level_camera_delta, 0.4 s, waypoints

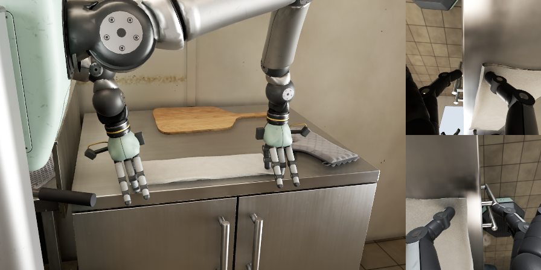R 210 497 997, 0 100 0, 22 0 -98, 59, tips 0 -39 145, 23 103 129, 0 38 147, -23 102 129. L -168 499 915, 23 97 5, -22 0 98, 36, tips 0 28 145, 23 -102 130, 0 -26 147, -23 -103 129. Camera 521, 1 37 93, 100 -2 0

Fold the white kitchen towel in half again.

R444427519511550506501t500500500i500499500m500500500r500501500 L491386494501502500501t500500500i500498499m500500500r500500500
